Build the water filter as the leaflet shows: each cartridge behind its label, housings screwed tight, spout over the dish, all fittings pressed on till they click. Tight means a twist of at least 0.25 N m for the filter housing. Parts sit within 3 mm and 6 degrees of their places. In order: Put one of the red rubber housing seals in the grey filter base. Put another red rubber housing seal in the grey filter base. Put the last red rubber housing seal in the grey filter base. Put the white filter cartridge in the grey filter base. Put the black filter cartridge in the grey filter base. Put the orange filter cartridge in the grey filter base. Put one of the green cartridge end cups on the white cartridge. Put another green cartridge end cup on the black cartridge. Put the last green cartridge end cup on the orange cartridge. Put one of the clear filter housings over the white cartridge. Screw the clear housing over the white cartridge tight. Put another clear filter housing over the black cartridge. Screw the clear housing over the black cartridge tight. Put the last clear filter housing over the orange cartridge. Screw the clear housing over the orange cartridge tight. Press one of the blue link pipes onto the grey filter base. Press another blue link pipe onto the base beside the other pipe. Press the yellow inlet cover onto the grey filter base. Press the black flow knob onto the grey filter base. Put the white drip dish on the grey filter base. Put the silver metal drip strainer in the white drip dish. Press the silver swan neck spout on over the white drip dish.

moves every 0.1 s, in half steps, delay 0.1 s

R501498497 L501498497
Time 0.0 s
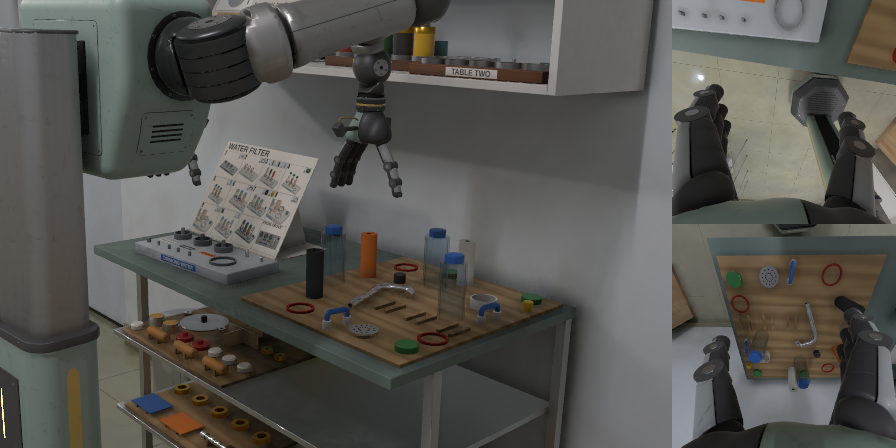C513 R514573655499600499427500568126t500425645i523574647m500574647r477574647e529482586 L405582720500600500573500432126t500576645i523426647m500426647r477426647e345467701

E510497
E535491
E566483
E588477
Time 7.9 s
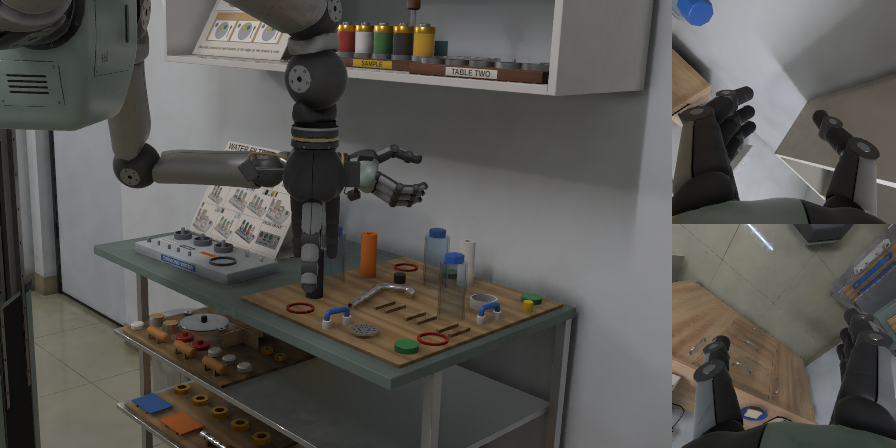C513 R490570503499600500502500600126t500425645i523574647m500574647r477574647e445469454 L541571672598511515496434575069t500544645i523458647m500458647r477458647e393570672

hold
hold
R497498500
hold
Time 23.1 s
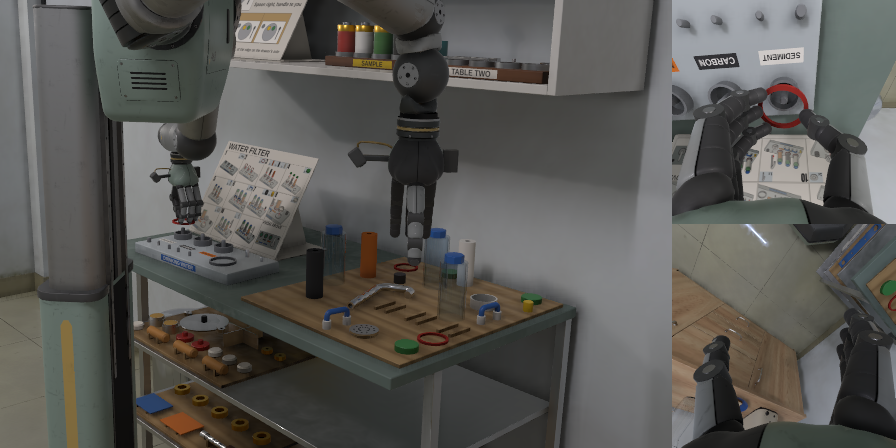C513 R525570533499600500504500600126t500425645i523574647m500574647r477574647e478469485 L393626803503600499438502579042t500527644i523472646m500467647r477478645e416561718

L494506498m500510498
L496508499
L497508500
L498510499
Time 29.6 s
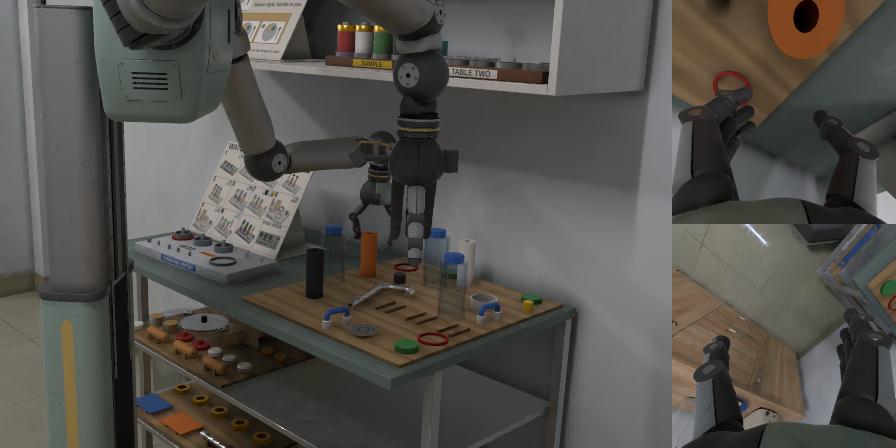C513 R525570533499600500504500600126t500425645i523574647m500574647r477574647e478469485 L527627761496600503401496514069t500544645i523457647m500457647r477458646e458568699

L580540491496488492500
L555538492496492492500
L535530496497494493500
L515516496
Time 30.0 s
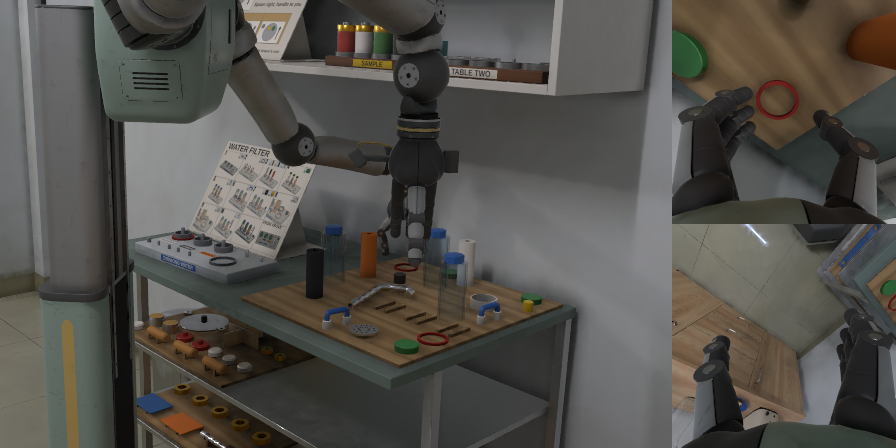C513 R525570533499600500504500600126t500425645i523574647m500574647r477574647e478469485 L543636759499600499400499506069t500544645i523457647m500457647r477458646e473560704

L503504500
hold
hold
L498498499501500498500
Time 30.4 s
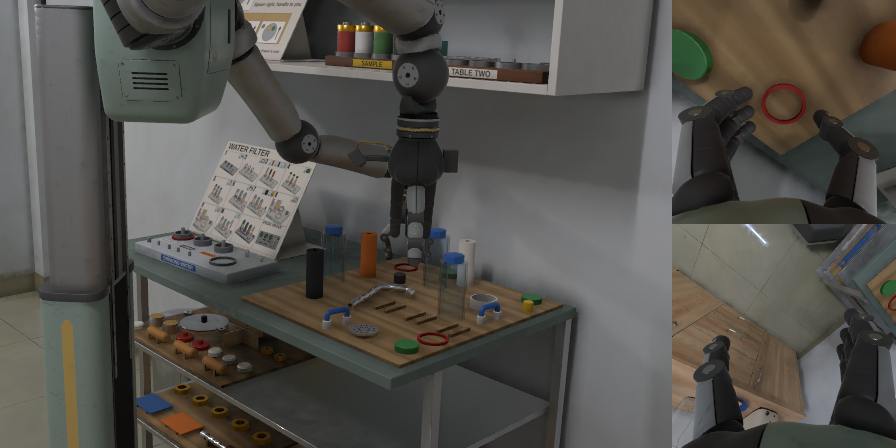C513 R525570533499600500504500600126t500425645i523574647m500574647r477574647e478469485 L544637759501600499400501505069t500544645i523457647m500457647r477458646e475558704

L498498499
hold
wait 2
L497502500
L498504503
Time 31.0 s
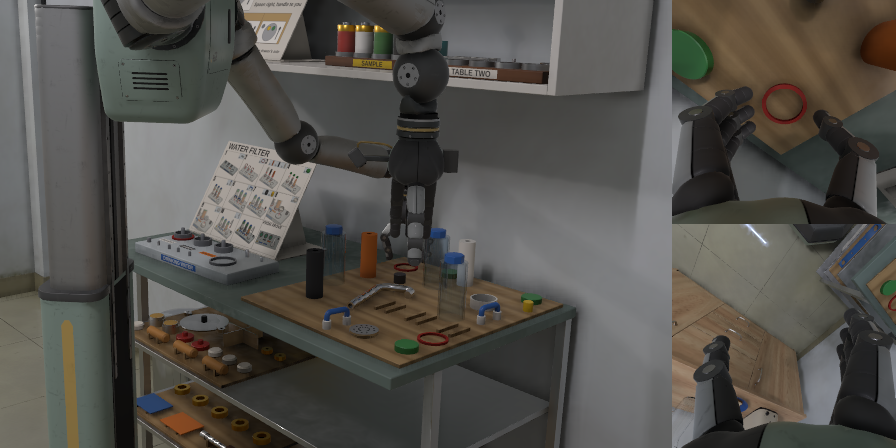C513 R525570533499600500504500600126t500425645i523574647m500574647r477574647e478469485 L544638759501600500400501505069t500544645i523457647m500457647r477458646e474559704

L499506504
L499506504
L499506502
L498506499
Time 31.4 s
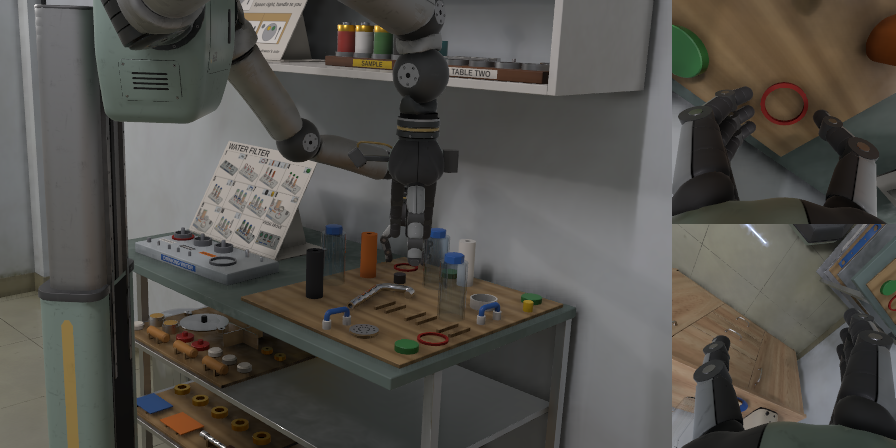C513 R525570533499600500504500600126t500425645i523574647m500574647r477574647e478469485 L545639760501600500400501505069t500544645i523457647m500457647r477458646e475558705

L498508499
L498508499
L498506499
L497508498
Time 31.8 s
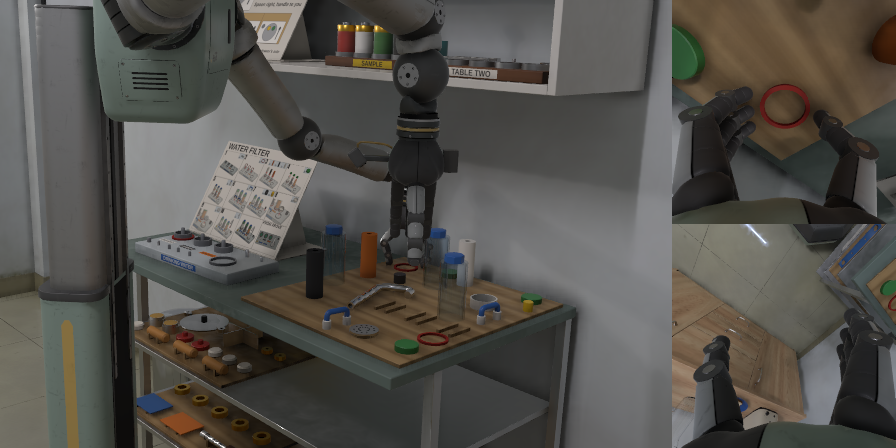C513 R525570533499600500504500600126t500425645i523574647m500574647r477574647e478469485 L545642760501600500400501505069t500544645i523457647m500457647r477458646e476557706

L497508500
L497506500
L497498498
hold
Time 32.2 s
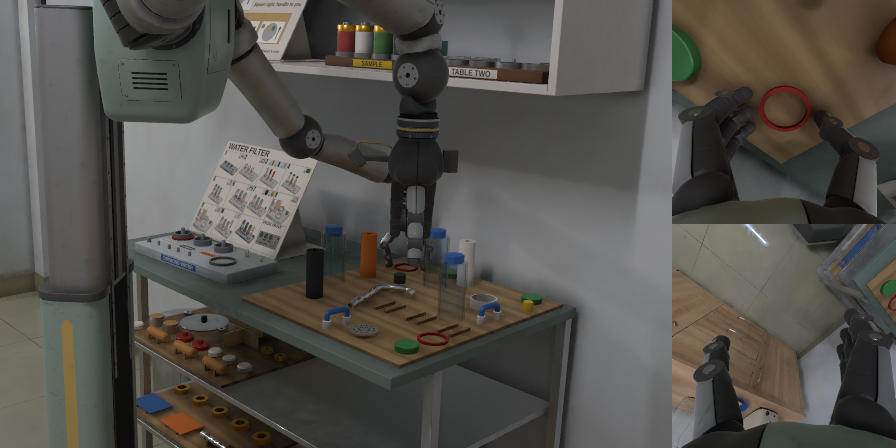C513 R525570532499600500504500600126t500425645i523574647m500574647r477574647e478469485 L545643760501600500400501505070t500545645i523457647m500457647r477458646e477556706

hold
L497498500
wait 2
L498496499t500498500i500502500m500501500r500502500
Lt500495500i500505500m500505500r500505500
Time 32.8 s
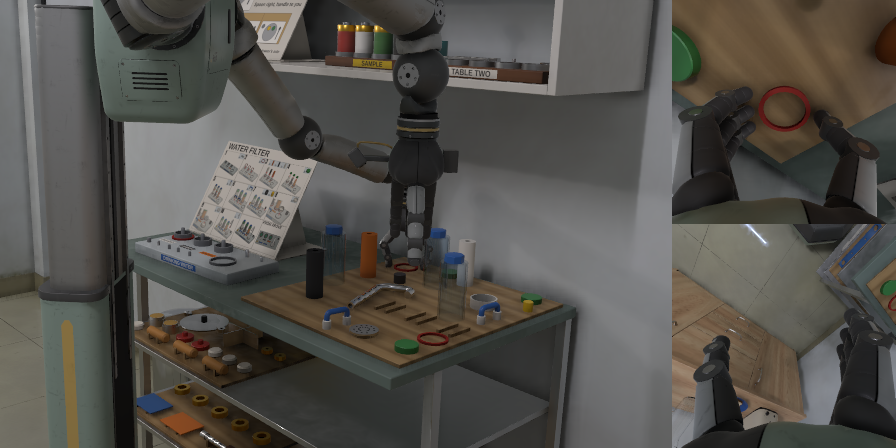C513 R525570533499600500504500600126t500425645i523574647m500574647r477574647e478469485 L545643760501600500400501505070t500545645i523457647m500457647r477458646e476556706

L497496500t500491500i500509500m500508500r500509500
Lt500489500i500511500m500511500r500511500
Lt500488500i500512500m500512500r500512500
Lt500489500i500511500m500511500r500510500
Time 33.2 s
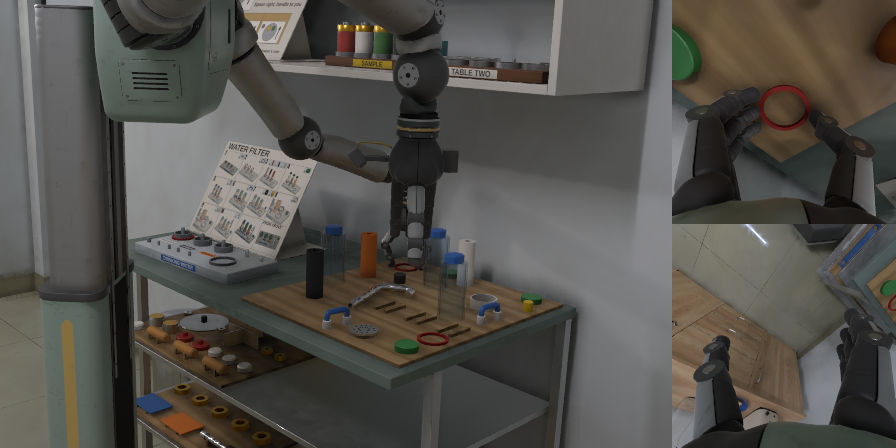C513 R525570533499600500504500600126t500425645i523574647m500574647r477574647e478469485 L545642760501600500400501505054t500537645i523466647m500465647r477467646e476556706

Lt500496499i500500499m500501499r500499500
Lt500492499i500502500m500505499r500502500
Lt500492498i500503499m500505498r500503499
Lm500506499
Lt500493498m500506499r500504499
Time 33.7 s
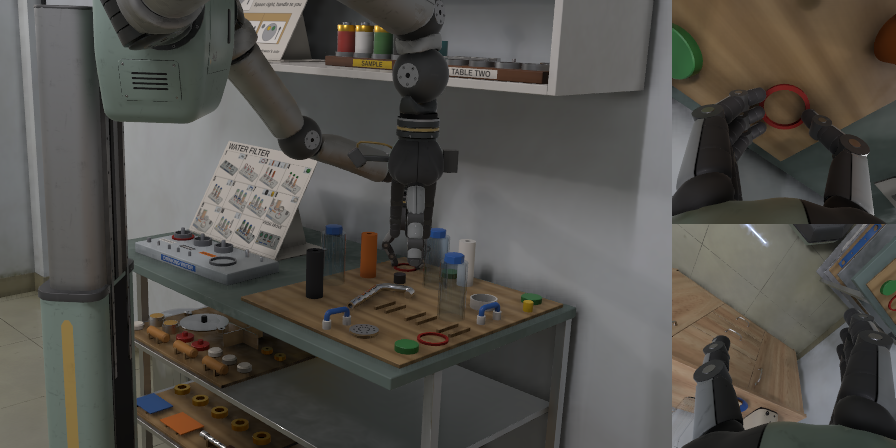C513 R525570533499600500504500600126t500425645i523574647m500574647r477574647e478469485 L545642760501600500400501505041t500529644i523472646m500470647r477472646e476556706

Li500503500m500507499
Lt500492498r500502500
Lt500491498m500508499r500502500
Li500504499
Lt500490498m500509499r500503500
Lt500489497m500509498r500503499
Lt500488496i500505498r500504499
L497498498t500487496m500510498
L494484498t500486496i500506498
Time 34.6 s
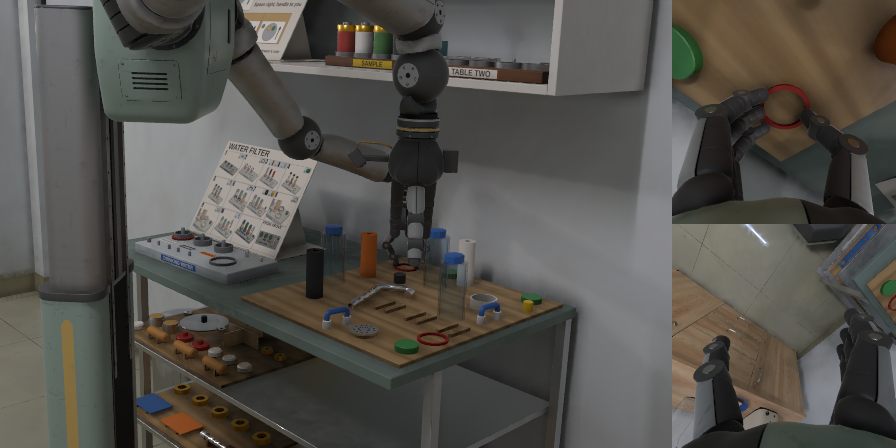C513 R525570533499600500504500600126t500425645i523574647m500574647r477574647e478469485 L545642760501600500400501505040t500528644i523474646m500470647r477476646e476556706

L490468500498500499500t500485496m500511498r500505499
L473456503494494501500t500484495i500507498
L448452504492488504500
L418450508489480505500t500483494i500508498m500513497r500507498
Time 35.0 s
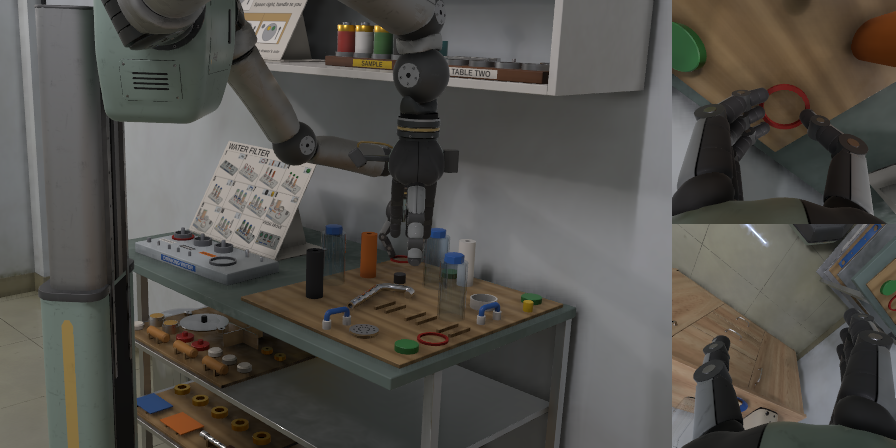C513 R525570533499600500504500600126t500425645i523574647m500574647r477574647e478469485 L540635760501600497400501502040t500528644i523474646m500470647r477476646e473559704

L395454506488474503500
L379456507492472501500
L372460504494470501500t500483495m500512497
L371464501497468500500r500506498
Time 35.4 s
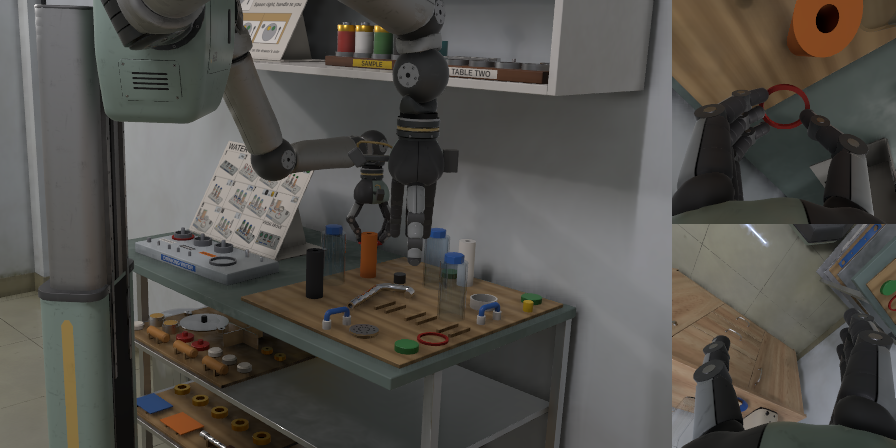C513 R525570533499600500504500600126t500425645i523574647m500574647r477574647e478469485 L518625762501600491401499483040t500528644i523474646m500470647r477476646e462567698

L371468501501466498500
L373474503504466498500
L370476503508466499500
L371480506510464500500
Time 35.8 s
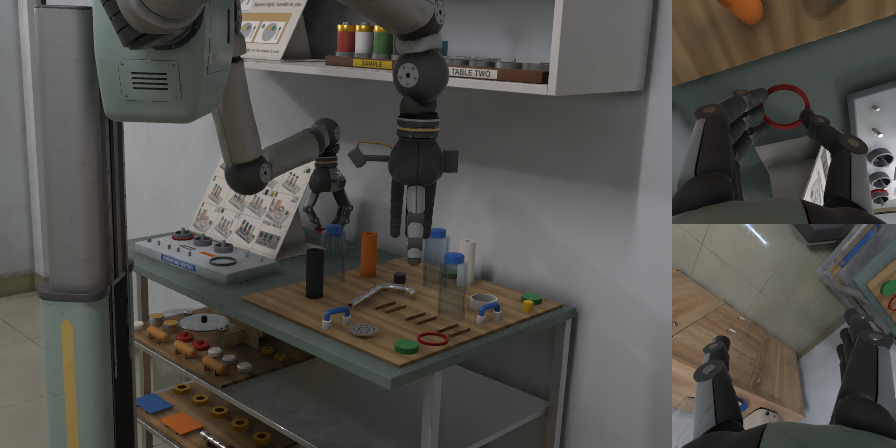C513 R525570533499600500504500600126t500425645i523574647m500574647r477574647e478469485 L490619762506600493409502459040t500528644i523474646m500470647r477476646e449574687

L370486510510462503500
L372492517509462504500
L374496521508464506500
L373502530507464507500
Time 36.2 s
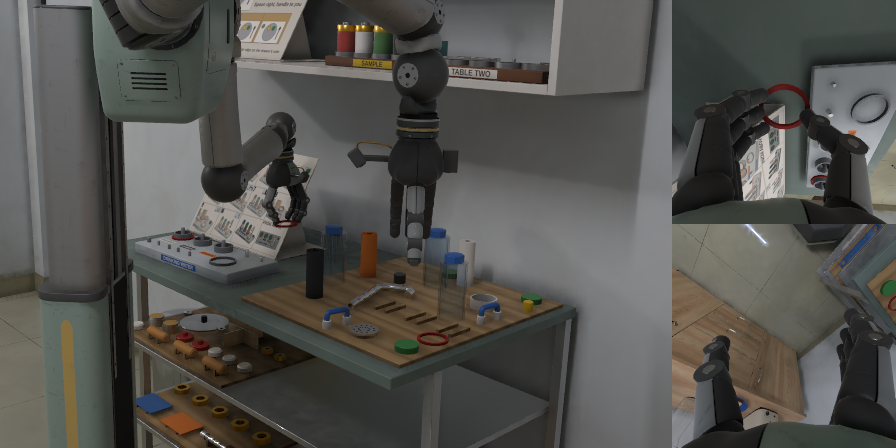C513 R525570532499600500504500600126t500425645i523574647m500574647r477574647e478469485 L463616765505600503424506435040t500528644i523474646m500470647r477476646e438576679

L376510537505464506500
L381516543501464506500
L383520547498466503500
L388526550497470500500
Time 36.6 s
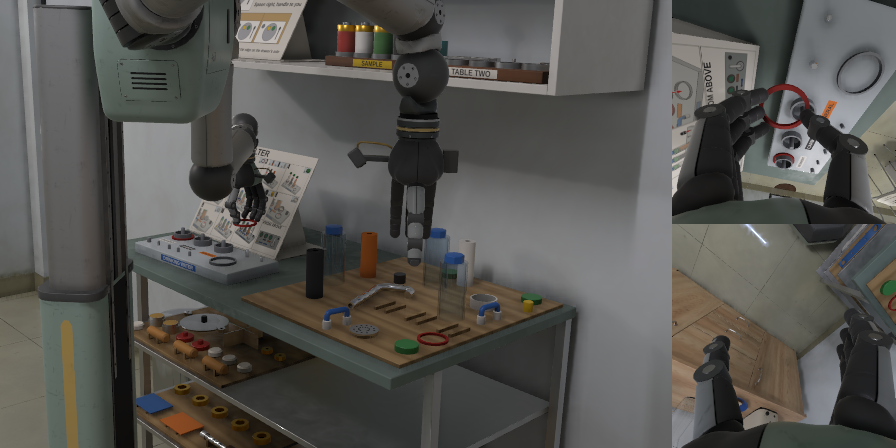C513 R525570532499600500504500600126t500425645i523574647m500574647r477574647e478469485 L436619774500600505444504417040t500528644i523474646m500470647r477476646e431576681

L395532551497472500500
L406536546497474500500
L424536537498480499500
L447536526498486499500
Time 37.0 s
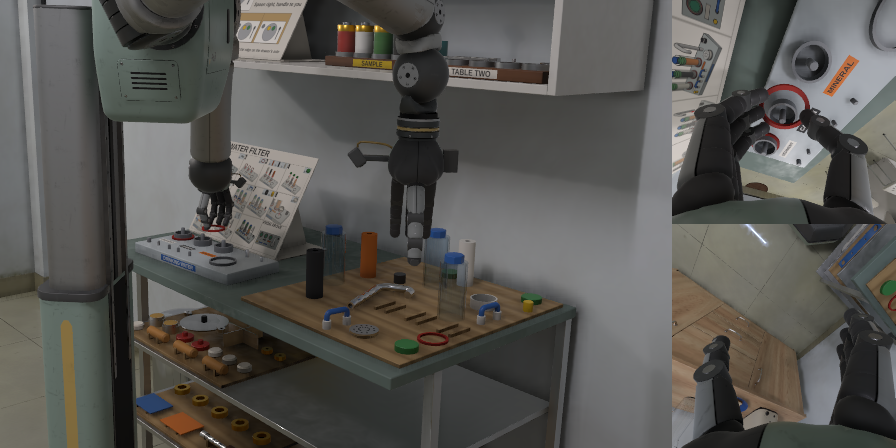C513 R525570533499600500504500600126t500425645i523574647m500574647r477574647e478469485 L416625783500600503461502408040t500528644i523474646m500470647r477476646e428574693

L466532517500492500500
L483518507502496501500
hold
hold
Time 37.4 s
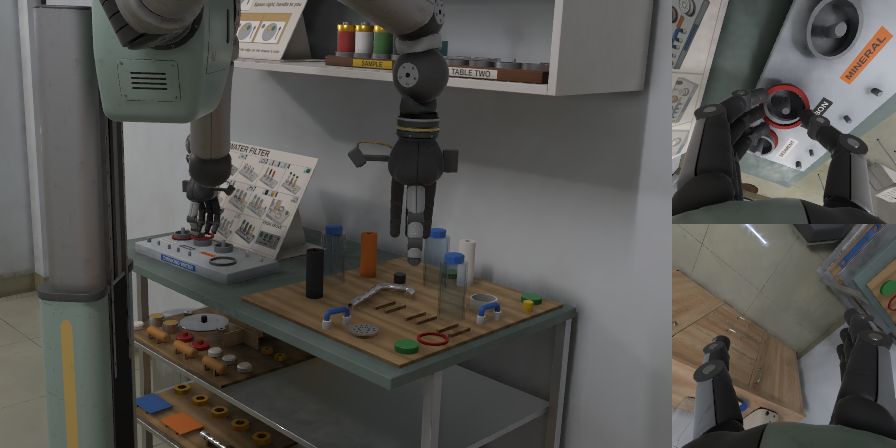C513 R525570533499600500504500600126t500425645i523574647m500574647r477574647e478469485 L408632787500600502468502405040t500528644i523474646m500470647r477476646e427572698

hold
hold
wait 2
L501500498
L502500497498500499500
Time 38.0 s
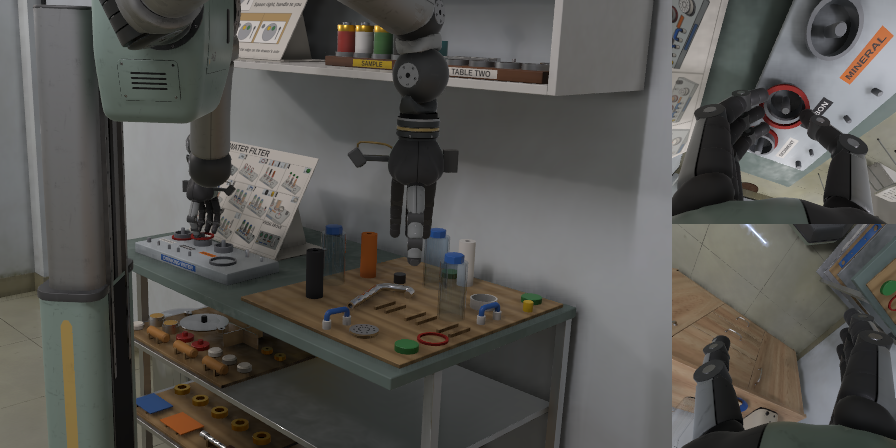C513 R525570533499600500504500600126t500425645i523574647m500574647r477574647e478469485 L408632787500600502468502405040t500528644i523474646m500470647r477476646e427572698

L501502496
L498504499
L498508499
L498508499
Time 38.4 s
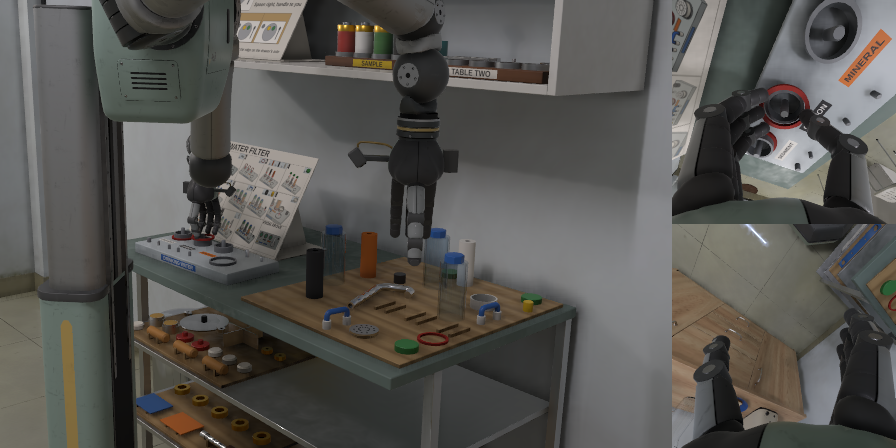C513 R525570533499600500504500600126t500425645i523574647m500574647r477574647e478469485 L409633787501600501468501405040t500528644i523474646m500470647r477476646e427572698

L498508499
L497496500
hold
hold
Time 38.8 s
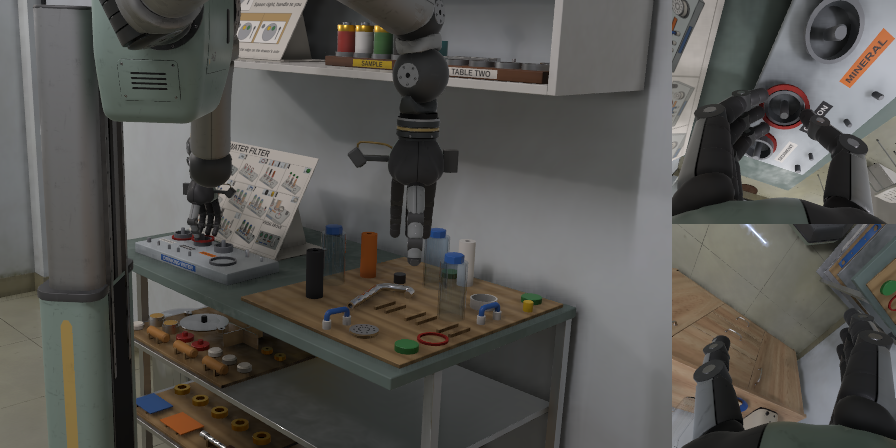C513 R525570533499600500504500600126t500425645i523574647m500574647r477574647e478469485 L409633787501600501468502405040t500528644i523474646m500470647r477476646e428572698

hold
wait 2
L500496500
L500492500
hold
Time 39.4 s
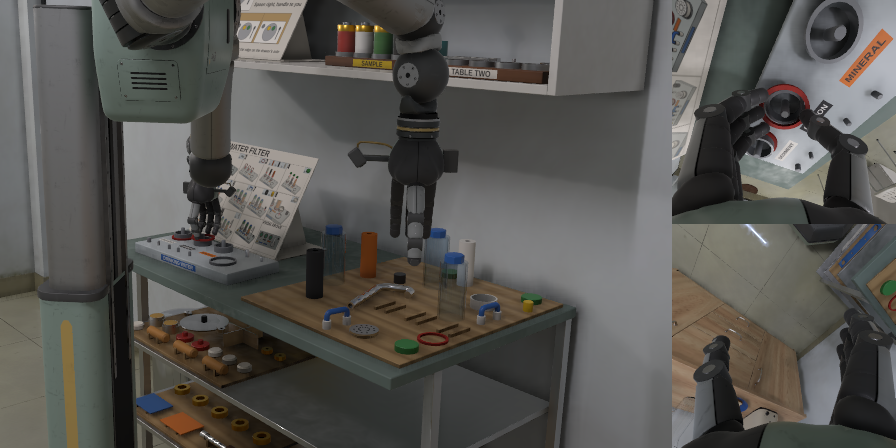C513 R525570533499600500504500600126t500425645i523574647m500574647r477574647e478469485 L409632787501600501468502405040t500528644i523474646m500470647r477476646e427572698

hold
hold
hold
L498498499
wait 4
L496500499498500499500
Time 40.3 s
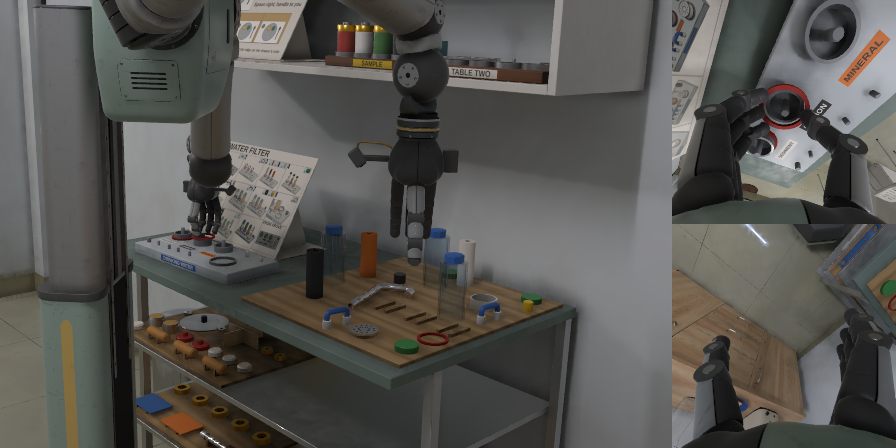C513 R525570533499600500504500600126t500425645i523574647m500574647r477574647e478469485 L409632787501600501468502405040t500528644i523474646m500470647r477476646e427572698

L494502498498500496500
L496504499
L498506499
L498506499
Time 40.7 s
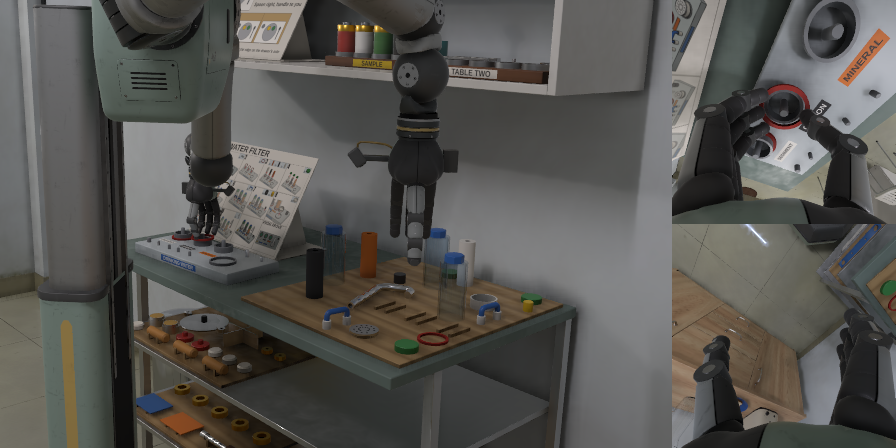C513 R525570533499600500504500600126t500425645i523574647m500574647r477574647e478469485 L408633787502600500468501405040t500528644i523474646m500470647r477476646e428572699

L498508499
L497508500
L497508500
L498508499
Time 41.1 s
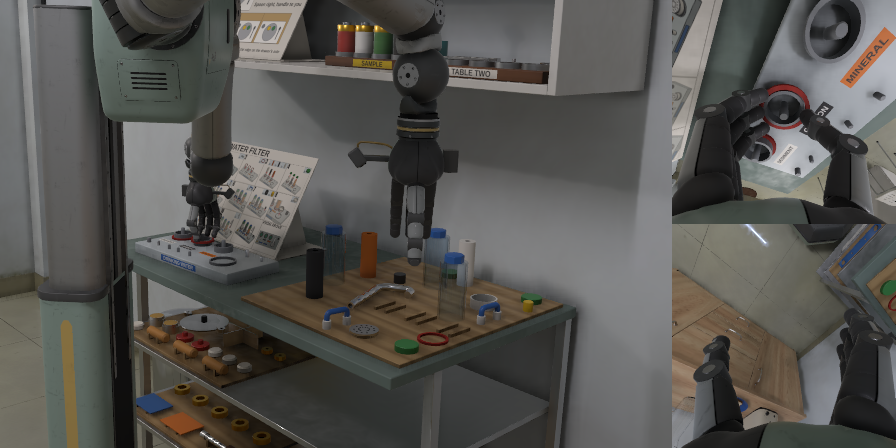C513 R525570533499600500504500600126t500425645i523574647m500574647r477574647e478469485 L408635787502600500468501405040t500528644i523474646m500470647r477476646e428572699

L498508499
L498498499
hold
L499502502
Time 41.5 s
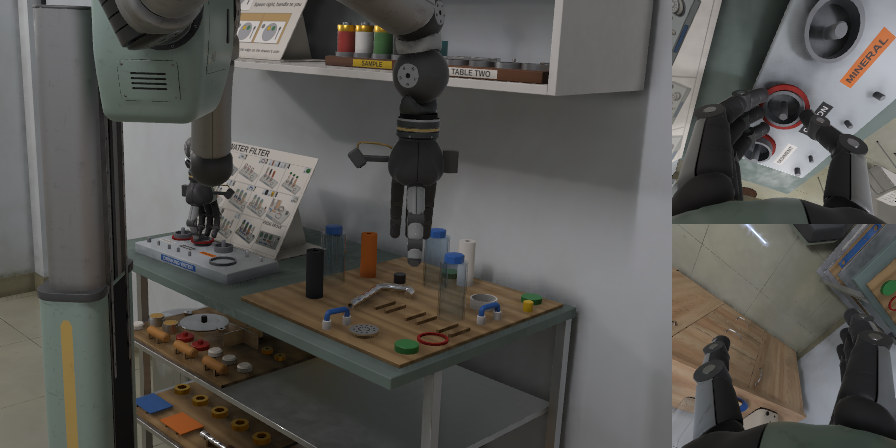C513 R525570532499600500504500600126t500425645i523574647m500574647r477574647e478469485 L408634787502600500468501405040t500528644i523474646m500470647r477476646e428572699

hold
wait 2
Lt500485496i500507499m500511498r500505499
Lt500494498i500500499m500505499r500499500
Lt500506500i500492500m500497499r500491500
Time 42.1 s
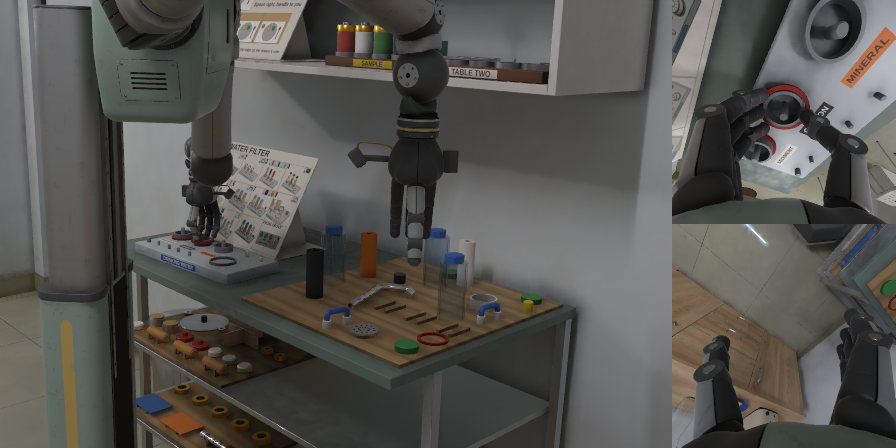C513 R525570533499600500504500600126t500425645i523574647m500574647r477574647e478469485 L408635787502600500468501405040t500528644i523474646m500470647r477476646e428572699

Lt500511501i500489501m500493500r500487501
Lt500512501m500493500
Lt500510500i500494500
L498498499t500504500m500498500
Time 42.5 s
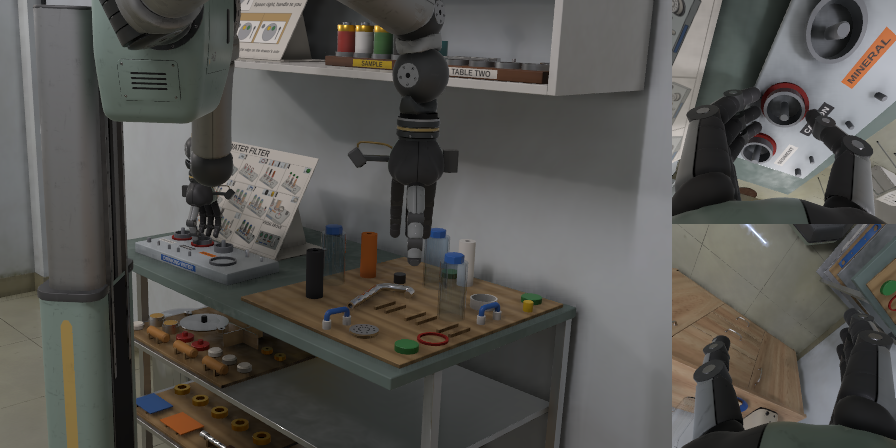C513 R525570533499600500504500600126t500425645i523574647m500574647r477574647e478469485 L408635787502600500468501405055t500537645i523464647m500464647r477464647e428572699

hold
hold
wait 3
L503482495500502503500t500503500i500497500m500496500r500497500
L511462491499506504500t500505500i500494500m500494500r500494500
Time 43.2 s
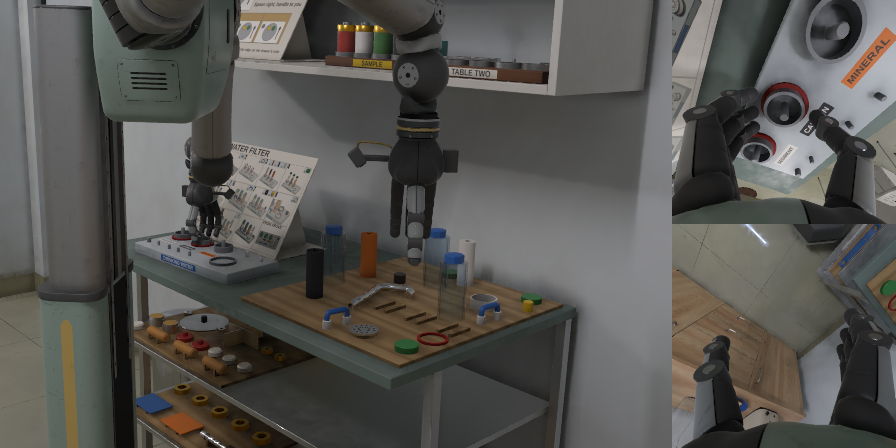C513 R525570533499600500504500600126t500425645i523574647m500574647r477574647e478469485 L408634787502600500468501405058t500539645i523463646m500463647r477463647e428572699

L533448477500512510500t500505500
L557442462503520517500
L581442445505530521500
L596444431505536521500
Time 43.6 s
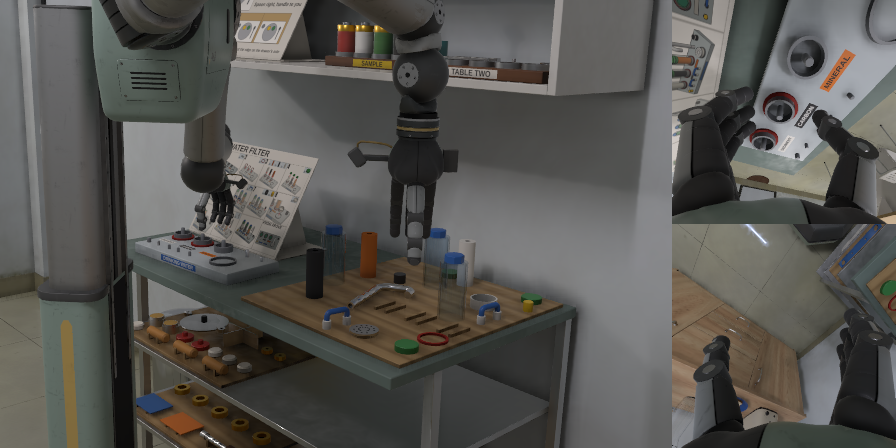C513 R525570533499600500504500600126t500425645i523574647m500574647r477574647e478469485 L418623781492600503457499410068t500544645i523457646m500458647r477458647e425574691

L603450421506540516500
L603456421506544512500
L605458418506546509500
L602462418505546503500
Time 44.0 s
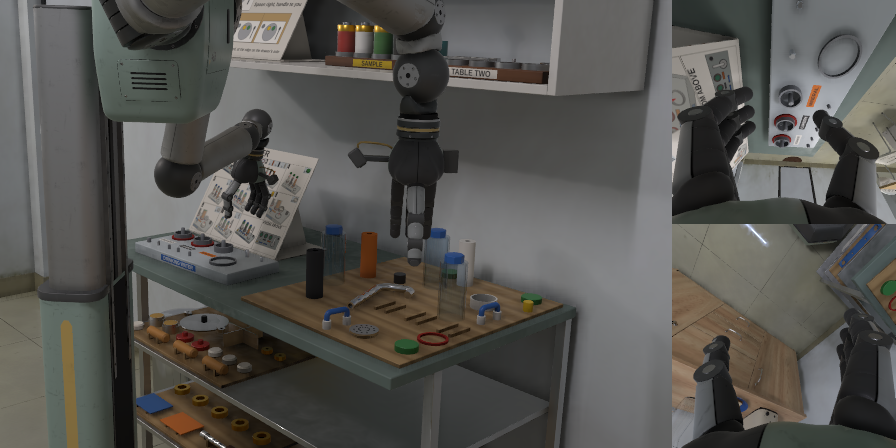C513 R525570532499600500504500600126t500425645i523574647m500574647r477574647e478469485 L440612764481597513431496428069t500544645i523457646m500458647r477457647e413574678

L601464417503548500500
L601464417502548497500
L604466417502550494500
L602472416499550492500
